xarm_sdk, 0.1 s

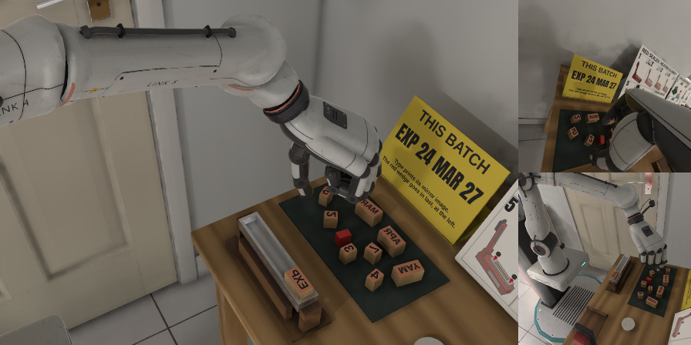R 631 94 852, 0 0 -100, 85 -53 0, 39, tips 22 24 177, 22 106 178, 9 62 105, -14 57 94, -30 55 85. Base. Camera 228 -416 1528, 33 63 -71, 88 -47 0
arm.set_servo_cartesian([631.1, 93.6, 852.2, -179.9, 0.0, 57.9])
arm.set_gripper_position(241)
arm.move_thumb(21.6, 23.7, 176.6)
arm.move_index(21.8, 105.6, 177.7)
arm.move_middle(8.6, 61.9, 105.3)
arm.move_ring(-13.9, 57.1, 93.9)
arm.move_little(-30.0, 55.2, 84.8)
base.move(0.0, 0.0, 0.0)

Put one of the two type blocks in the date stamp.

arm.set_servo_cartesian([632.4, 95.1, 838.3, -179.8, 0.1, 57.4])
arm.set_gripper_position(205)
arm.move_thumb(21.6, 28.7, 176.6)
arm.move_index(21.8, 101.6, 177.7)
arm.move_middle(8.6, 62.6, 105.5)
arm.move_ring(-14.0, 57.1, 94.5)
arm.move_little(-29.6, 55.2, 84.8)
base.move(0.3, 0.0, 0.0)
